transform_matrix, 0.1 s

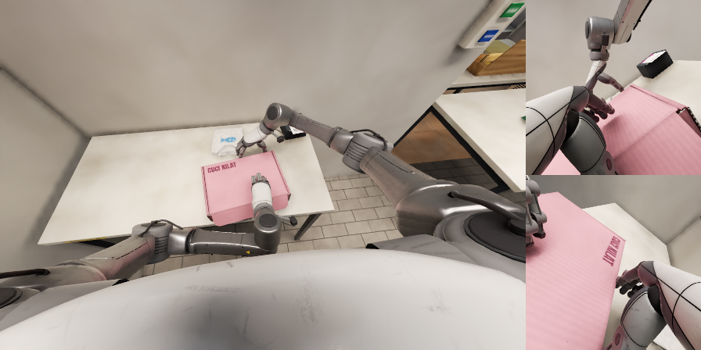R 629 -30 67, 0 0 -100, -3 100 0, 102, tips 9 -6 133, 25 114 134, 6 112 135, -12 113 132. L 420 -50 83, 40 1 -92, -91 -3 -40, 104, tips 8 13 132, 25 -111 135, 7 -112 136, -11 -113 132. Base. Camera 121 -10 723, 51 -7 -86, -13 -99 0
right matrix: -1.000 -0.026 0.000 0.629 -0.026 1.000 0.000 -0.030 0.000 0.000 -1.000 0.067; gripper: 0.102; thumb: 0.009 -0.006 0.133; index: 0.025 0.114 0.134; middle: 0.006 0.112 0.135; ring: -0.012 0.113 0.132
left matrix: 0.029 -0.915 0.403 0.420 -1.000 -0.027 0.010 -0.050 0.002 -0.403 -0.915 0.083; gripper: 0.104; thumb: 0.008 0.013 0.132; index: 0.025 -0.111 0.135; middle: 0.007 -0.112 0.136; ring: -0.011 -0.113 0.132
base: 0.000 0.000 0.000

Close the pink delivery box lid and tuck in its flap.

right matrix: -1.000 -0.026 -0.002 0.626 -0.026 1.000 -0.001 -0.029 0.002 -0.001 -1.000 0.066; gripper: 0.103; thumb: 0.010 -0.005 0.133; index: 0.027 0.113 0.134; ring: -0.011 0.113 0.132
left matrix: 0.029 -0.904 0.426 0.428 -1.000 -0.025 0.015 -0.048 -0.003 -0.426 -0.905 0.085; gripper: 0.094; thumb: 0.009 0.006 0.133; index: 0.025 -0.113 0.135
